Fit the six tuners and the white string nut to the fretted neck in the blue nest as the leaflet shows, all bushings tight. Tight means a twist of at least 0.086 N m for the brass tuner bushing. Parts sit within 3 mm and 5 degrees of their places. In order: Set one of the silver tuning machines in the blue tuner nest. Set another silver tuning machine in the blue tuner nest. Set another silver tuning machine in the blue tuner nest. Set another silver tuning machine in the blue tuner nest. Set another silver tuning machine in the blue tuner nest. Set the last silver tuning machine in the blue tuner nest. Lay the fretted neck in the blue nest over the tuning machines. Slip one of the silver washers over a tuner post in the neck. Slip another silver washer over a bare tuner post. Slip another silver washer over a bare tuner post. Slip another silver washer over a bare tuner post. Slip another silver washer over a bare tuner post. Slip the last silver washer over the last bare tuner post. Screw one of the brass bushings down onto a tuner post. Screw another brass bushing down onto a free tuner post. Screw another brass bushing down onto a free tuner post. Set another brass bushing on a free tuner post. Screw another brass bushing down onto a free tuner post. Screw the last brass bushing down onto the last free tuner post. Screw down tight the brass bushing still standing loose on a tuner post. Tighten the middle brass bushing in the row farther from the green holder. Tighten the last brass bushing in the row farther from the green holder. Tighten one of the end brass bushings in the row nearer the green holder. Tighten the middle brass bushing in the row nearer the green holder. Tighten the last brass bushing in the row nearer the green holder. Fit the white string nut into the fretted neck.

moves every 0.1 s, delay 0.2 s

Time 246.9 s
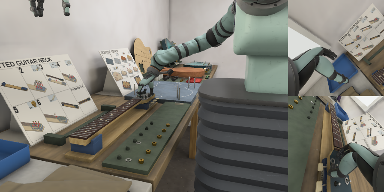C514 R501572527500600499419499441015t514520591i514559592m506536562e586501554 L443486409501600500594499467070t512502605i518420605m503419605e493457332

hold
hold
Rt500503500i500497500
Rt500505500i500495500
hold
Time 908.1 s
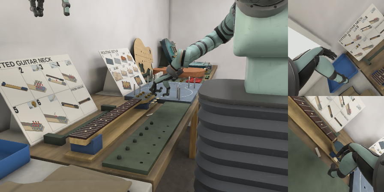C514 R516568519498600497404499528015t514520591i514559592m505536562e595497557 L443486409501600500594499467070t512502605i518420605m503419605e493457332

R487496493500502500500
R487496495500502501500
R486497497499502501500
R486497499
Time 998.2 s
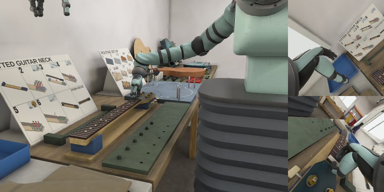C514 R491570517496599486469486406004t514528590i515551591m505536562e568511544 L443486409501600500594499467070t512502605i518420605m503419605e493457332

R501499500
Rt500502500i500498500
Rt500501500i500499500
Rt500502499i500497499m500500498
Rt500502500i500498500m500501500
Rt500501499i500498499m500500499
Rt500500501i500499501m500500501
Rt501500500i500499500
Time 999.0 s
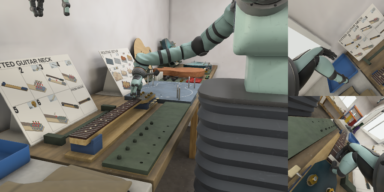C514 R491571517496599486469486406000t515530590i515549591m505537561e568511544 L443486409501600500594499467070t512502605i518420605m503419605e493457332

Rt500502499i500498499m500500499
Rt500500501i500499500m500500501
Rt500502499i500498499m500500499
Rt500500501i500501501m500500501
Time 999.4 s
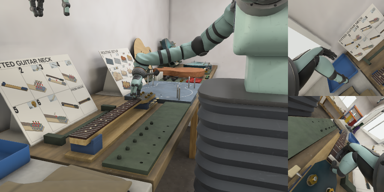C514 R491571517496599487469486406000t515531590i516547591m505536561e568511544 L443486409501600500594499467070t512502605i518420605m503419605e493457332

hold
Ri500501501
hold
hold
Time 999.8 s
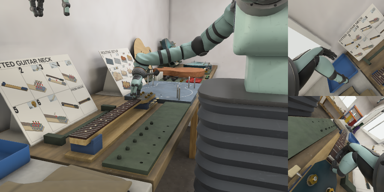C514 R491571517496599486469486406000t515531590i516548592m506536562e568511544 L443486409501600500594499467070t512502605i518420605m503419605e493457332

hold
hold
hold
hold
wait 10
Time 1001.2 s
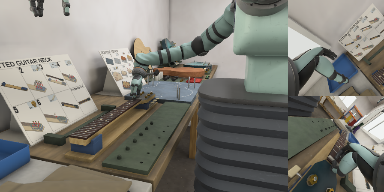C514 R491571517496599487469486406000t515531591i516548592m506536562e568511544 L443486409501600500594499467070t512502605i518420605m503419605e493457332

hold
R501498500
R501496500501500500500
R500495499502500499500
R500496499503500499500i500499500
R501496499504500499500t500501500
R501496500505500499500t499500500
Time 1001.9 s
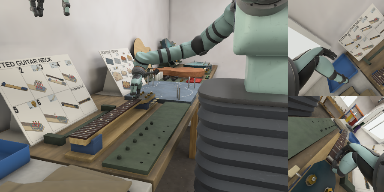C514 R490570517497599489468489406000t515531591i516548592m505536562e567510544 L443486409501600500594499467070t512502605i518420605m503419605e493457332

R501497500503500499500t500503499i500497499
R501498500501500499500t500501500i500499500
hold
Ri500501500
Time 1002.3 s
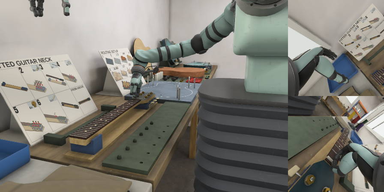C514 R490569517498600494468494405000t515532590i516546591m505536562e567508545 L443486408501600500594499467070t512502605i518420605m503419605e493457332

Rt500502500i500497500
Rt500504500i500496500
Rt500504500
Rt500502499i500498499
Rt501505497i501495497m500500498
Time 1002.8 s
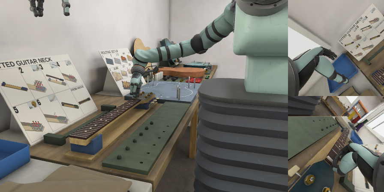C514 R490569517498600494468494405000t515535590i516544592m506536562e567508545 L443486408501600500594499467070t512502605i518420605m503419605e493457332

Rt501508495i502492494m500500497
Rt501509495i502491494
Rm500500497
Rm500500497
Rt502511494i502489493
R501499499t502514491i503486490m500500497
hold
Rt503514491m500500497
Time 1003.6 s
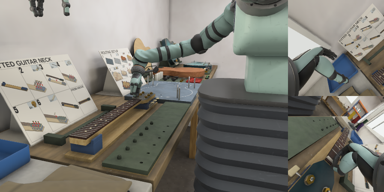C514 R490569517498600494468494405000t514536590i516542591m506537556e567508545 L443486409501600500594499467070t512502605i518420605m503419605e493457332

R501500500
R501501500m500501498
R501501499
R502501499501500500500
hold
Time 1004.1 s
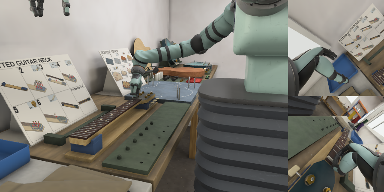C514 R490570517498600494468494405000t514536590i516543591m506537553e567509544 L443486408501600500594499467070t512502605i518420605m503419605e493457332

R501502500
R501503500
hold
hold
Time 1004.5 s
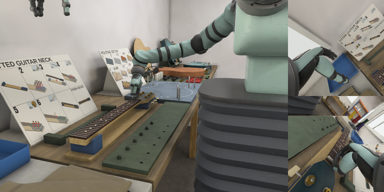C514 R490570517498600495468494405000t514536590i516543591m506538553e567509544 L443486408501600500594499467070t512502605i518420605m503419605e493457332

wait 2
R501503500
R501504500
R501505500
hold
R502506500
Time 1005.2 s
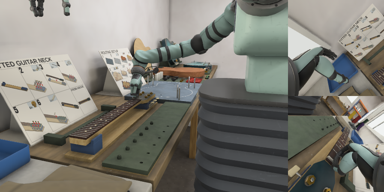C514 R490570517498600495468494405000t514536589i516543591m506538553e566509544 L444486408501600500594499467070t512502605i518420605m503419605e493457332

hold
R501506500
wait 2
Rt502511494i502489494
R501505500t502509495i502491495
R501503500t501508497i501493497
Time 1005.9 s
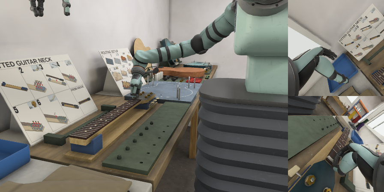C514 R490570517498600495468494405000t514535589i516542590m506538553e566509544 L443486408501600500594499467070t512502605i518420605m503419605e493457332

R501502500t501507497
R501500500t501505498i501496498m500500502
R501499500t501500500i500501500m500499506
R501498500t500495501i499506501m500500507
R502498500t500496501i499504501
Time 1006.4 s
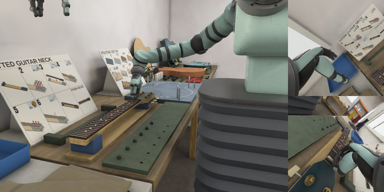C514 R490570517499600495468495405000t514535590i517543591m506537555e566509544 L443486408501600500594499467070t512502605i518420605m503419605e493457332

R502498500499500501500t500495501i499505500m500500505
R502500500498500501500i499503500
Rt500497500
R501500499498500500500
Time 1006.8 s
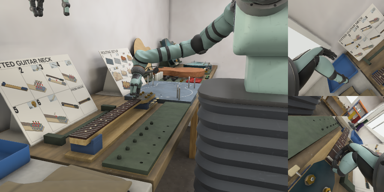C514 R490570517498600493468493405000t515530590i516549591m506537562e567509544 L443486408501600500594499467070t512502605i518420605m503419605e493457332

R501500499
R501500500
R501499500500500501500
hold
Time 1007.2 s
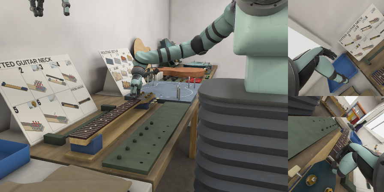C514 R491570517498600491468491406002t514529590i515550592m506537563e567510544 L443486409501600500594499467070t512502605i518420605m503419605e493457332

hold
Rt500506500i500495500
hold
Ri501495500
Rt500500499i500500499
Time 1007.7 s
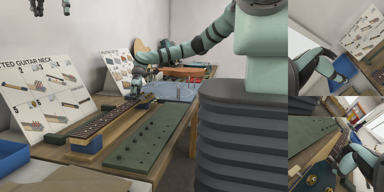C514 R491570517497600491468491406000t514531590i515548592m506537563e567510544 L443486408501600500594499467070t512502605i518420605m503419605e493457332

Rt501502498i501498498m500500499
Rt501504497i501496497m500500497
hold
Rm500500497
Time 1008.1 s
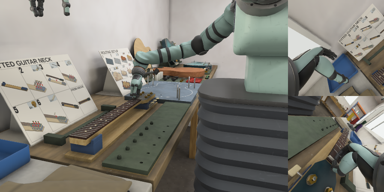C514 R491570517497600491468491406000t515532590i516546591m506537562e567510544 L443486409501600500594499467070t512502605i518420605m503419605e493457332

Rm500500497
hold
Rm500500497
R501498499
R501497499
Rm500500498
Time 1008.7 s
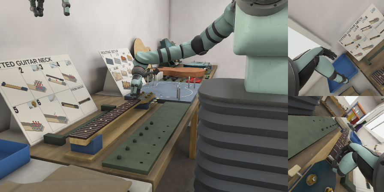C514 R491570517497600491468491406000t515532590i516546591m506537556e567510544 L443486409501600500594499467070t512502605i518420605m503419605e493457332

R501497500
hold
Rm500501498
hold
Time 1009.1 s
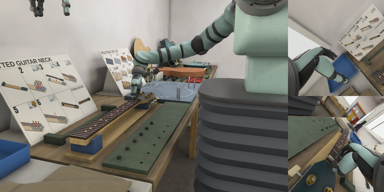C514 R491570517497600491469491406000t515532590i516546591m506537555e567509544 L443486408501600500594499467070t512502605i518420605m503419605e493457332

hold
R501498499
hold
R501497500
hold
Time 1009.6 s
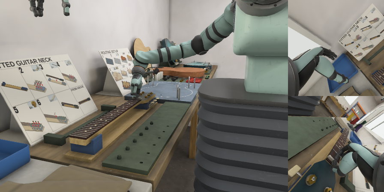C514 R491570517497600491468491406000t515532590i516546591m506538553e567509544 L443486409501600500594499467070t512502605i518420605m503419605e493457332

R501497499
R501496499
R501496499
R501497500
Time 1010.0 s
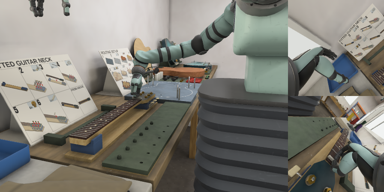C514 R491569517497600491468491406000t515532590i516546591m506538553e568509545 L443486409501600500594499467070t512502605i518420605m503419605e493457332

R501497500
hold
hold
hold
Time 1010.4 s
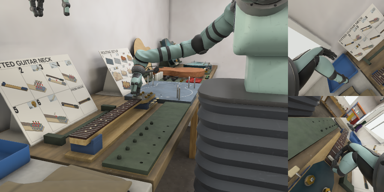C514 R491568517497600491469491406000t515532590i516546591m506538553e568509545 L443486409501600500594499467070t512502605i518420605m503419605e493457332

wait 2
R501499500
hold
R501500500
hold
R502500500
R501500500
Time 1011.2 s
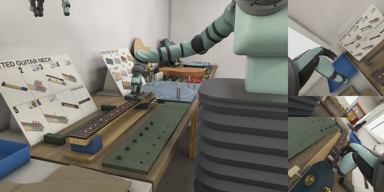C514 R491569517497600491468491406000t515532590i516546591m506538553e567509545 L443486409501600500594499467070t512502605i518420605m503419605e493457332

R501500500
hold
R501500499
hold
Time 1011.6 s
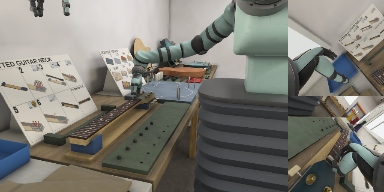C514 R491569517497600491468491406000t515532590i516546591m506538553e568509545 L443486409501600500594499467070t512502605i518420605m503419605e493457332

R501499500
R501499500
hold
hold
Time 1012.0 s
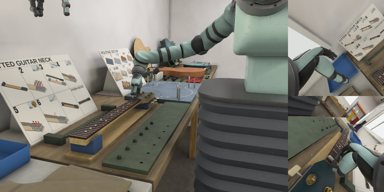C514 R491570517497600491469491406000t515532590i516546591m506538553e567509544 L443486409501600500594499467070t512502605i518420605m503419605e493457332

hold
hold
R502499499
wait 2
R501499500
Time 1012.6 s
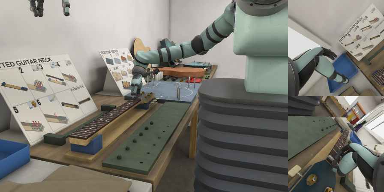C514 R491570517497600491468491406000t515532590i516546591m506538553e568510544 L443486409501600500594499467070t512502605i518420605m503419605e493457332

hold
R501500499
hold
hold
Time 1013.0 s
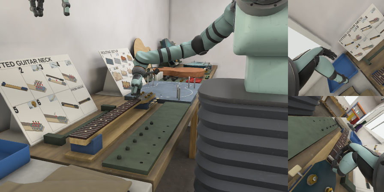C514 R491570517497600491468491406000t515532590i516546591m506538553e568510544 L443486408501600500594499467070t512502605i518420605m503419605e493457332

R501499500
hold
hold
Rt501508495i501493496m500500501
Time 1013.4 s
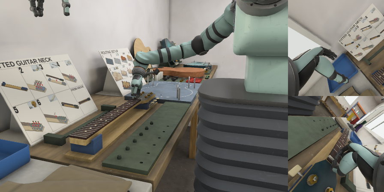C514 R491570517497600491468491406000t515532590i516546591m506538553e568510544 L443486408501600500594499467070t512502605i518420605m503419605e493457332

Rt502513492i502489493
Rt501507497i501494497
Rt501500500i501500500m500500499
R501498499t500499500i500501500m500500499
R501497499t500498500i500502500
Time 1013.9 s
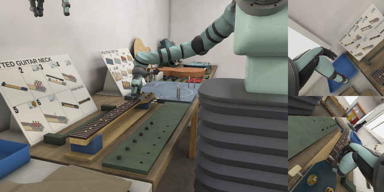C514 R491570517497600491468491406000t515532590i516546591m506538554e568510544 L443486408501600500594499467070t512502605i518420605m503419605e493457332

R501496500
R500496500501500500500t500499500m500499503
R500496499t500501500m500500505e496495502
R500496499502500499500t500501500i499501500m500500505
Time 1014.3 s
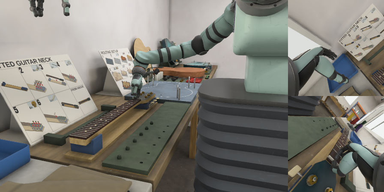C514 R491570517497600492468491406000t515530590i516547591m506538553e568509544 L443486409501600500594499467070t512502605i518420605m503419605e493457332

Ri499499500m499499507
R501498500501500500500t500504499i500497499m500499504
R501498500t500501500i500499500m500500503
Rt500505498i501496498m500501500
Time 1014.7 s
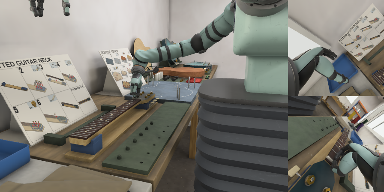C514 R490569517498600494468494405000t515531590i515548591m505537560e567508545 L443486408501600500594499467070t512502605i518420605m503419605e493457332

Rt499503501i500497501m500500501
Ri500496501
Rt500499500i500500501
Rt501506497i501495497m500500499
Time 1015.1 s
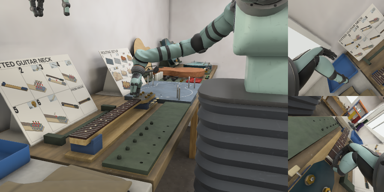C514 R490569517498600494468494405000t514534590i516544592m506536562e567508545 L443486408501600500594499467070t512502605i518420605m503419605e493457332

Rt502511493i502490493m500500497
Rt503516490i503486490
Rm500500497
Rm500500497
Ri503486490
Rm500500497
hold
R501500499m500500497
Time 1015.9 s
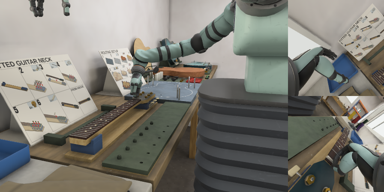C514 R490569517498600494468494405000t514535590i516544592m506537556e567508545 L443486409501600500594499467070t512502605i518420605m503419605e493457332

R501501499
R501501500m500501498
R501501500
R501502500
R501503500
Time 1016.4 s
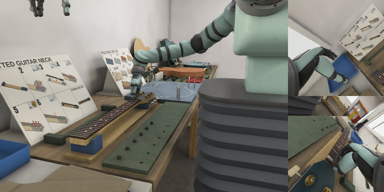C514 R490570517498600494468494405000t514535590i516544592m506537553e567508545 L443486408501600500594499467070t512502605i518420605m503419605e493457332

R501504500t502512493i502489493
R501505500t502509495i502491495
R501506500t501506497i501494497m500500501
Rt501503499i501497499m500500503
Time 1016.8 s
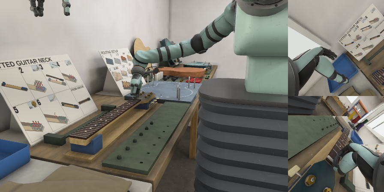C514 R490570517498600494468494405000t515536589i516543591m506537553e566508545 L444486408501600500594499467070t512502605i518420605m503419605e493457332

Rm500499504
R501506500
Rt501504499i500496499m500500502
R502506500t501505499i500495498
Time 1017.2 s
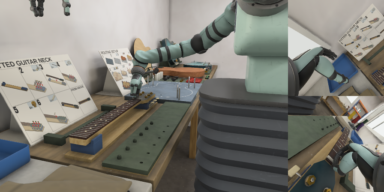C514 R490570517498600494468494405000t515536589i517543591m506537556e566508545 L443486408501600500594499467070t512502605i518420605m503419605e493457332

hold
Rt501506498i500494497
Rt501507498m500500499
R501505500i501493497
R501504501t502508497m500500498
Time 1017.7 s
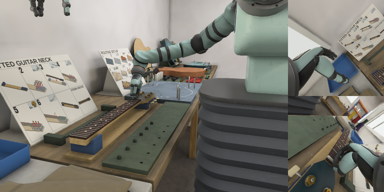C514 R490570517498600494468494405000t514536589i516543590m506537557e566508545 L444486408501600500594499467070t512502605i518420605m503419605e493457332

R501502501t501507498m500500498
R502500500t501506498i500494497
R502499500t500502500i499497499m500500502
R502498500t500496501i498503501m500499506
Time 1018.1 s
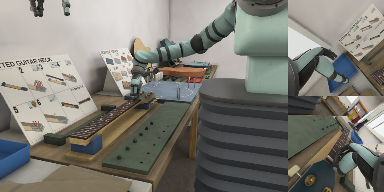C514 R490570517498600494468494405000t515536589i518543591m506537555e566508545 L443486408501600500594499467070t512502605i518420605m503419605e493457332

Rt501494501i499505501m500499506
Rt500494501i499506500m499500505
R501499500499500500500t500495501
R501500500498500500500t500496501
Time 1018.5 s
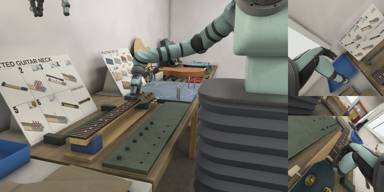C514 R491570517498600494468494405000t515532590i516548592m506536561e567508545 L443486409501600500594499467070t512502605i518420605m503419605e493457332

R501500500498500501500t500498500
R501500500
Rt500501500
R502500500499500500500
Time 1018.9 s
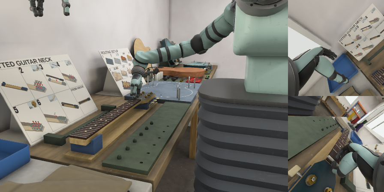C514 R490570517497600492469492405002t514528590i515550591m505537562e567509545 L443486408501600500594499467070t512502605i518420605m503419605e493457332

hold
hold
hold
Rt500505500i500495500
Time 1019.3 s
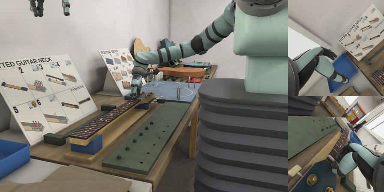C514 R491571517497600491468491406001t515529591i515550591m505537562e567509544 L443486408501600500594499467070t512502605i518420605m503419605e493457332

R501498499
hold
Rt500499500i501495500
Rt500501498i500498499
Rt501504497i501496497m501500497
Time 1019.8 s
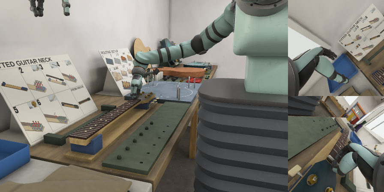C514 R491570517497600491469491406000t514532591i516546592m505537562e567509545 L443486409501600500594499467070t512502605i518420605m503419605e493457332

Rt501506497i501496497
hold
Rm500500497
hold
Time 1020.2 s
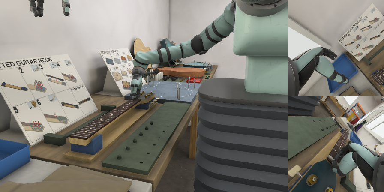C514 R491570517497600491469491406000t515532591i516545592m506537559e567509544 L443486409501600500594499467070t512502605i518420605m503419605e493457332

Rm500500497
R501498500m500500497
hold
R500497499
Rm500500498
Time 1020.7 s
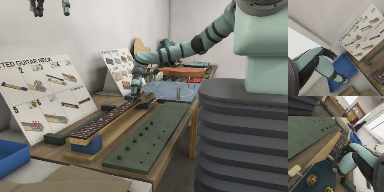C514 R491570517497600491468491406000t515532591i516545592m506537555e567509545 L443486409501600500594499467070t512502605i518420605m503419605e493457332

hold
hold
R501499500
Rm500501499
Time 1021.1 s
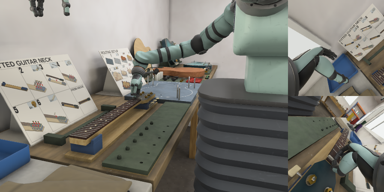C514 R491570517497600491468491406000t515532591i516545592m506537554e567509545 L443486409501600500594499467070t512502605i518420605m503419605e493457332

hold
hold
R500499500
R500500500
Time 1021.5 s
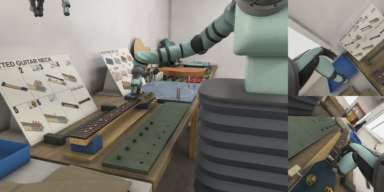C514 R490570517497600491468491406000t515532591i516545591m506538553e567509545 L443486409501600500594499467070t512502605i518420605m503419605e493457332

hold
R501499499
hold
R501500499
